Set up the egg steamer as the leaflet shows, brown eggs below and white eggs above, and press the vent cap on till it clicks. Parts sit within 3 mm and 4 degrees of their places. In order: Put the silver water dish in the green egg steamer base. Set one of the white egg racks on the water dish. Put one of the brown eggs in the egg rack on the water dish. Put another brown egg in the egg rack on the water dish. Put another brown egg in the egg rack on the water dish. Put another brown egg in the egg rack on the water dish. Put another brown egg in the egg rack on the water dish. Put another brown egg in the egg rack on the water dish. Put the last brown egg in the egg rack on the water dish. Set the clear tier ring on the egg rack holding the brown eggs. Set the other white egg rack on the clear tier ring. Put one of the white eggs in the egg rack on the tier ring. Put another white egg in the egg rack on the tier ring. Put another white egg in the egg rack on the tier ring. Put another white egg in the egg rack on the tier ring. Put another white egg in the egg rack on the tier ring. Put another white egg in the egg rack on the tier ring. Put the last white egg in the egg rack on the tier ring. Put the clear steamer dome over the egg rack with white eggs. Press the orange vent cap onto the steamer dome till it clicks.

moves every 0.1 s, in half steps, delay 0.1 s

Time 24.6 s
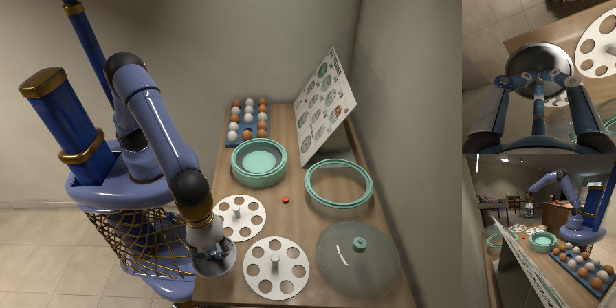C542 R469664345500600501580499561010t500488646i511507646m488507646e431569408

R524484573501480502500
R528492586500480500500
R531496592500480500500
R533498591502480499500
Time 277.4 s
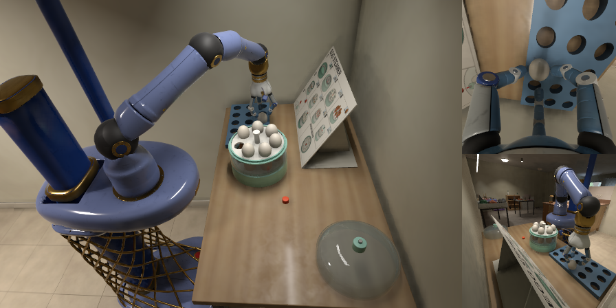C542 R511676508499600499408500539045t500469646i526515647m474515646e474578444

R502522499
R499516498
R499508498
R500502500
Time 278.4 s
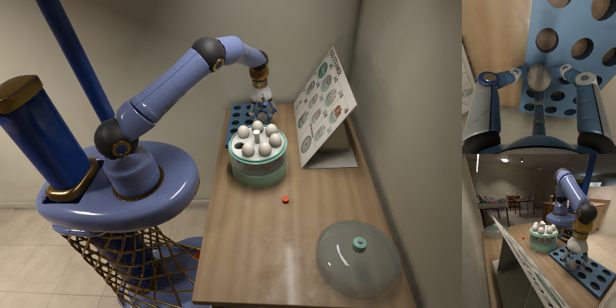C542 R511681508499600499408500539041t500471646i524514647m475514647e475581445

Rt500504501i500500499m499500500
Rt500499501i499499500m501499500
Rt500502499i494497498m505497498
Rt500505497i490494496m511494496
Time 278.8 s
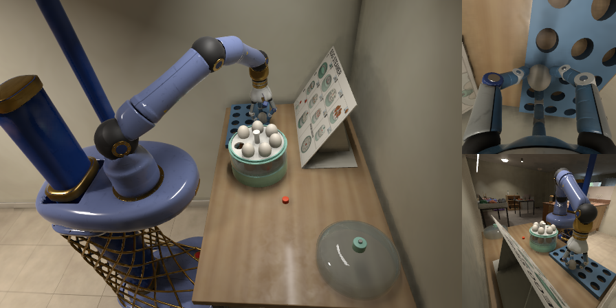C542 R511681508499600499408500539040t500473647i524514647m475514647e475581445

Rt500506497m510495496
Ri491495497
hold
Rm508496497
hold
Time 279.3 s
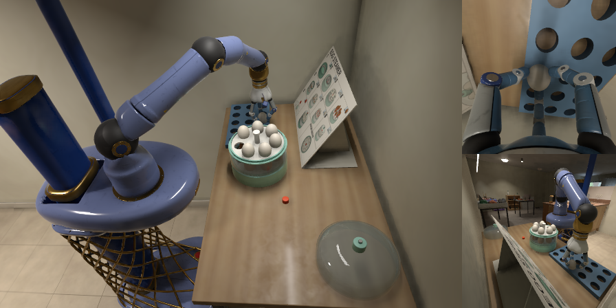C542 R511681508499600499408500539037t500474646i523513646m477513646e475581445

R500498500
R500490500
R500480500
R500466500
R501452497
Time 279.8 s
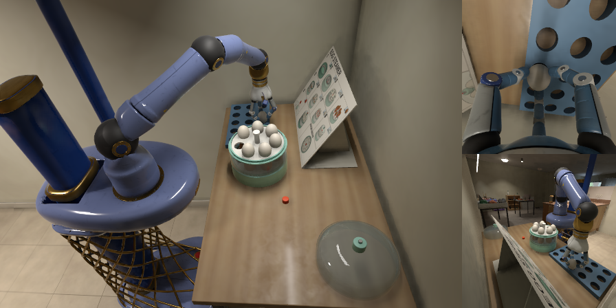C542 R511679508499600500408500539037t500474646i523513647m477513646e474579445

R499444498
R496440497
R497440495
R496444487
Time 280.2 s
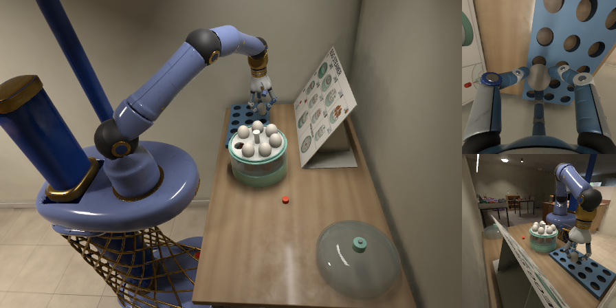C542 R511667507500600500408500539037t500474646i523513647m477513646e472573443

R491444473500496500500
R486442458498494501500
R481440442498494501500
R478440431500494500500
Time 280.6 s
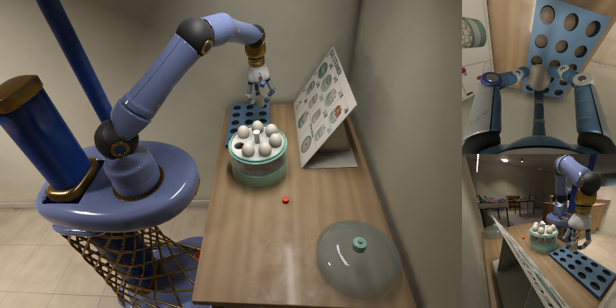C542 R509655502500600499407500537037t500474646i523513647m477513646e469563436

R473442426500494500500
R471444425499494503500
R471450421499492503500
R470460415499492503500
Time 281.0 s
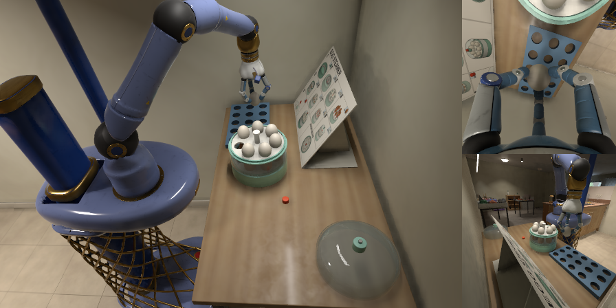C542 R503641484500600500405500532037t500474646i523513647m477513646e459546419

R467474409498492501500
R468486405498492501500
R468494405499492503500
R467498407499492503500
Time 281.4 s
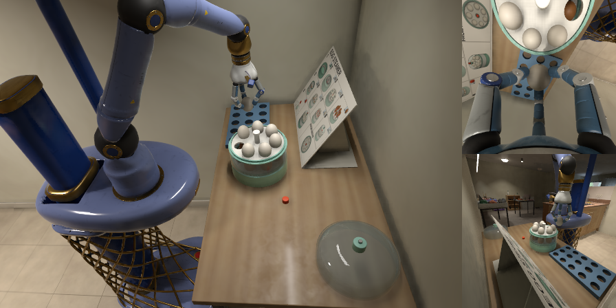C542 R496636466501600500404501526037t500474646i523513647m477513646e449538410

R468502411496492502500
R472504418498492501500
R480508434499494503500
R484514452499496503500
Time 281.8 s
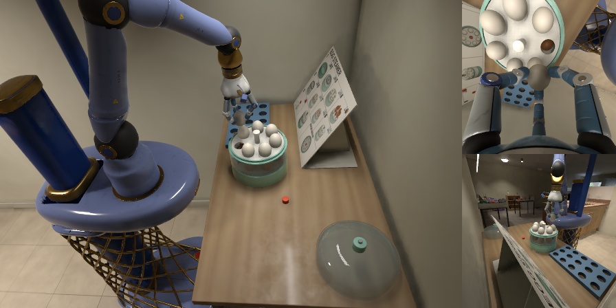C542 R489637445500600500402500520036t500474646i523513647m477513646e433531403

R490524474498498501500
R495530489
R500534496
R500538500
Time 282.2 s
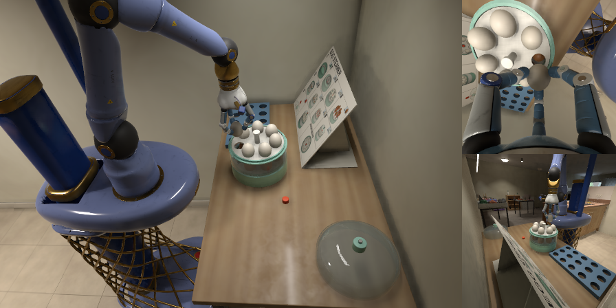C542 R487641440500600499402500519036t500474646i523513647m477513646e433531402

R501536502
R502534499
R500528500
R498520501
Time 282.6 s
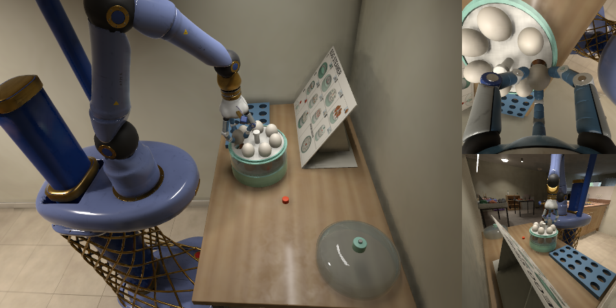C542 R487650440499600499402499519036t500474646i522513647m477513646e441534402

R500510500
hold
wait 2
R500500500
hold
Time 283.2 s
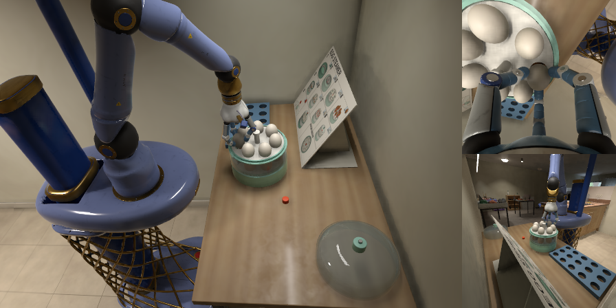C542 R487653440500600499402500519036t500474646i522513647m477513646e442534402

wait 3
R500502500
R500504500
R500504500
R499504498
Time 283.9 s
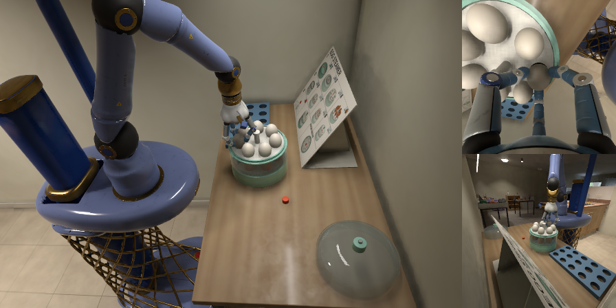C542 R487653440500600499402500519036t500474646i522513647m477513646e443534402

R499504498
R500504500
R500504500
hold
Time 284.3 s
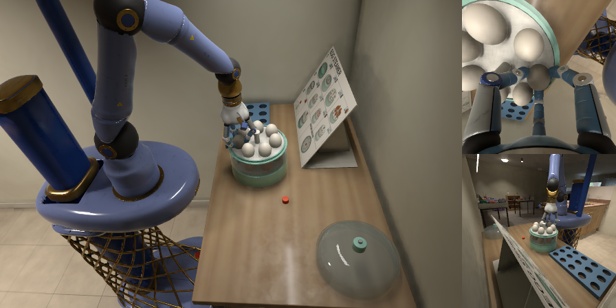C542 R487654440500600499402500519036t500474646i522513647m477513646e444535402

R500502500
R500504500
R500498500
R500498500
hold
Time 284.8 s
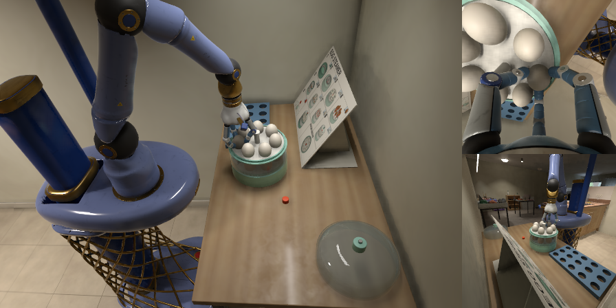C542 R487654440500600499402500519036t500474646i522513647m477513646e444535402

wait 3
Ri494496497m505496498
Rt500502499i498498499m502499499
Rt500499500i501500500m499500500
Rt500499500i501501500m499501500
Rt500498500i501501500m499501500
Rt500498500i502501500m498501500
hold
hold
Ri502501500m499501500
hold
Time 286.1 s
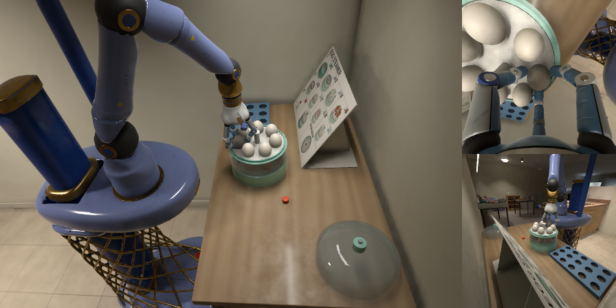C542 R487654440500600499402500519045t500470646i527515647m474515646e444535402

Rt500499501i501501500
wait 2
R500492500
R500482500
R500466500
R501454502
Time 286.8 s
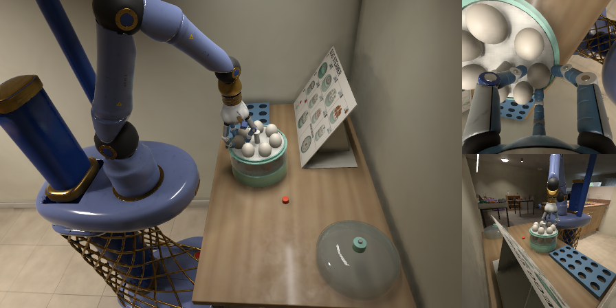C542 R487653440500600499402500519045t500469647i527515647m474515646e442534402

R501448502
R503450496
R514460482500504500500
R526472467500510500500
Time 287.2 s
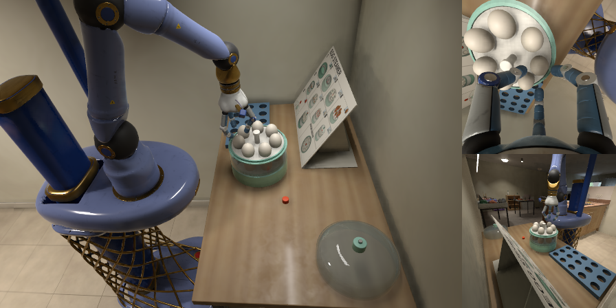C542 R488642440500600499402500519045t500469647i527515647m474515646e434531402

R540488450501516502500
R550500434500522500500
R555504425498524501500
R557504424498524501500
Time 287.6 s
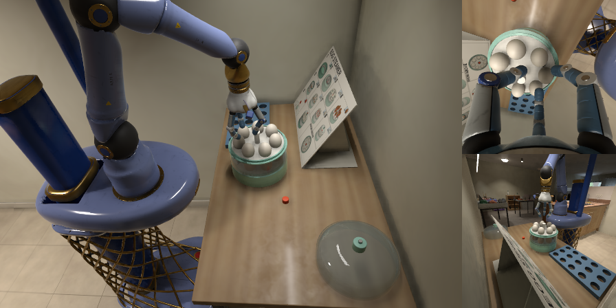C542 R497639427500600500405500532045t500469647i527515647m474515646e436532398

R559506425499524498500
R558506423499524498500
R557508424500524500500
R558512423499526498500
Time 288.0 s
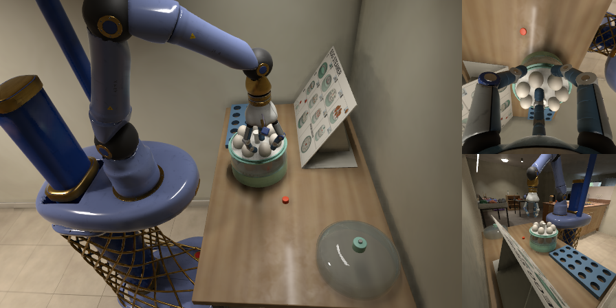C542 R510640410499600500413499549045t500469647i527515647m474515646e444536391

R561514424499526498500
R560514427499524498500
R559514425499524498500
R558514426499524498500
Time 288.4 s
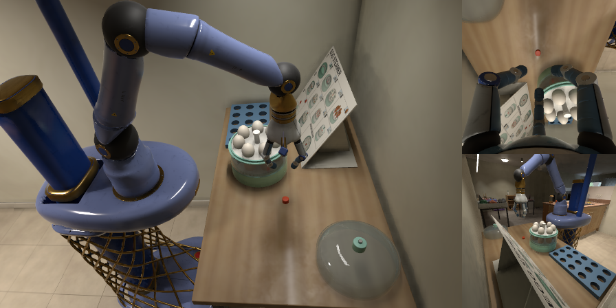C542 R522642396499600500423499563045t500469647i527515647m474515646e452541386

R558516426497524499500
R559516425497524499500
R558514428499524498500
R556512427499524498500
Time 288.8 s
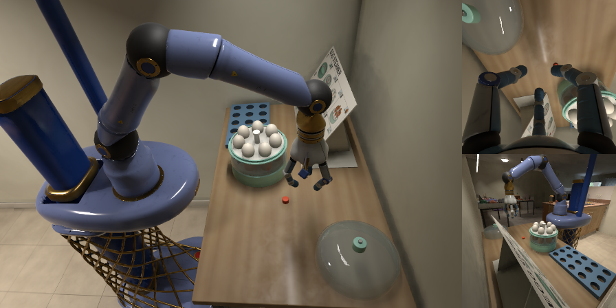C542 R536646377498600500437499578045t500469647i527515647m474515646e464552378

R556512427499524498500
R558514426499524498500
R558514428499524498500
R556514431499524498500
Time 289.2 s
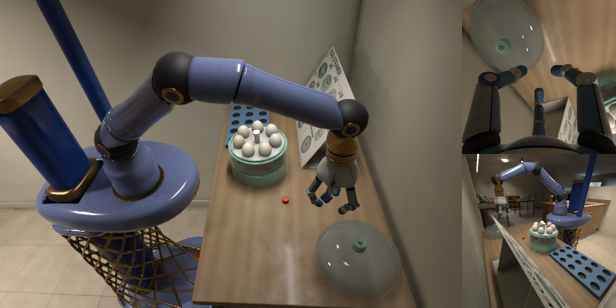C542 R547649362498600500451499587045t500469647i527515647m474515646e471562373

R547518442499520498500
R536522456499516498500
R525528473498510496500
R513534485
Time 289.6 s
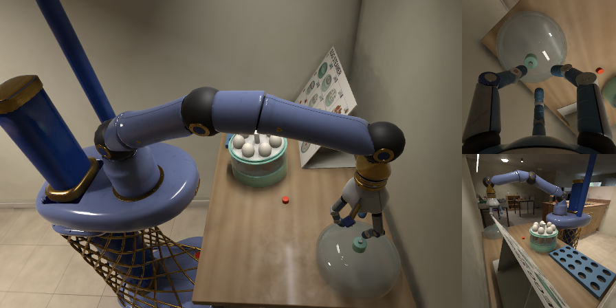C542 R558654348498600501466499594045t500469647i527515647m474515646e481581369

R505530493
R504520498
R503510501
R501502502500500500500
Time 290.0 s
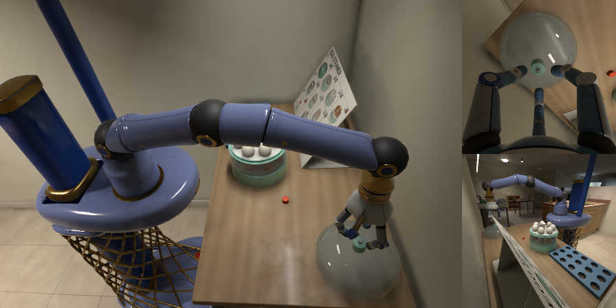C542 R559659347499600500467500594045t500469647i527515647m474515646e482584369

R500498500
hold
hold
R500508500
R501516502
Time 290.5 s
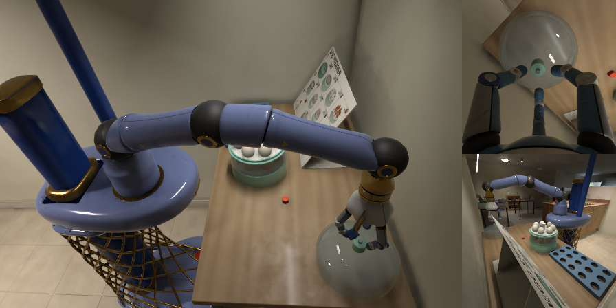C542 R559659347499600500467500594045t500469647i527515647m474515646e482584369

R503524501
R500528500
R500530500
R500528500
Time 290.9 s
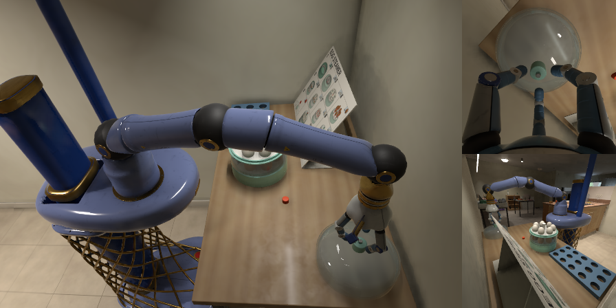C542 R560665347499600500467500594045t500469647i527515647m474515646e483587369

R502522499
R499516498
R499508498
hold
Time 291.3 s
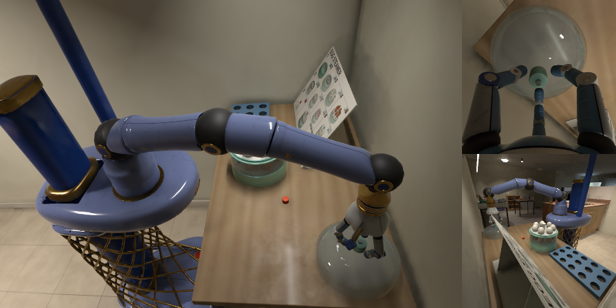C542 R560670347499600500467500594045t500469647i527515647m474515646e483589368

hold
R500500500t500503500i497498500m502499500
R501502497t500506500i495497500m504498500
hold
Rt500506500i495497500m504498500
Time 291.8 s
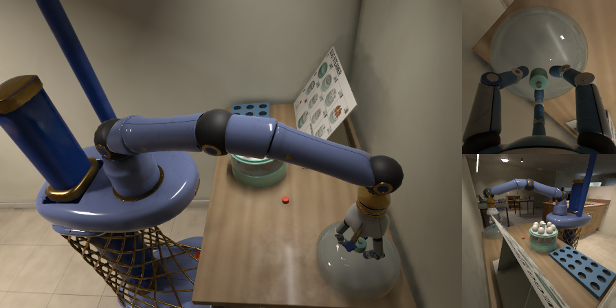C542 R560670346499600500467500594039t500473647i524514647m476514646e484589368

Rt500506500i495497500m504498500
Rt500506500i495497500m504498500
Rt500506500i495497500m504497500
Rt500502499i498499499m501499500
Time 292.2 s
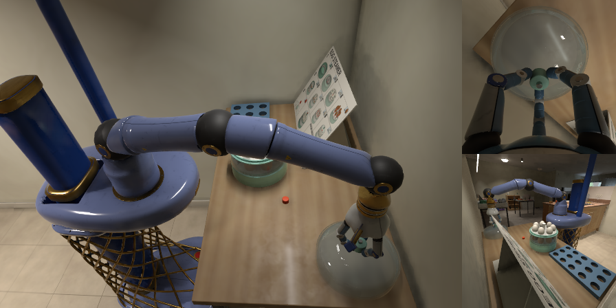C542 R560670346499600500467500594029t500479647i519511647m480512647e484589368

Rt500509496i489494495m510494496
Rt500516492i481489489m519489490
Rt500520489i475486484m524486485
Ri476486485
Rt500519490
hold
Rt500518491
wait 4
R498496501
hold
R500496500
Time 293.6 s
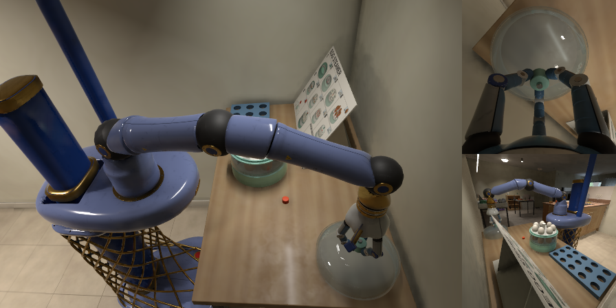C542 R560670346499600500467500594025t500481646i518511646m481512646e483589368

hold
hold
R498490501
R498480501
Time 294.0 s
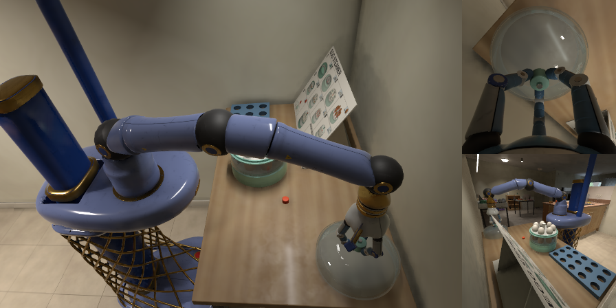C542 R560670346499600500467500594025t500481646i518511646m481512646e483589368

R498470501
R497464504
R495458504
R495458507
